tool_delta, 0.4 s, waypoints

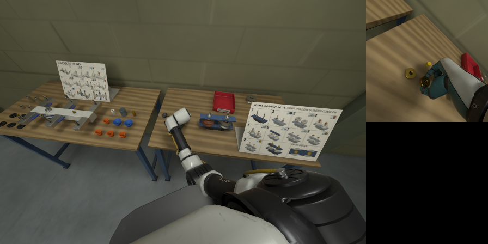R -6 669 539, 0 100 0, 11 0 99, 15, tips 14 25 124, 15 65 126, 7 45 63, -10 43 56, -22 42 50. Base. Head -22 50. Camera 692, 0 77 64, 100 0 0

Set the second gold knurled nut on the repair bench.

R500500503500500500485t500509498i502490497m500499500r500500500l501499501 B500500500
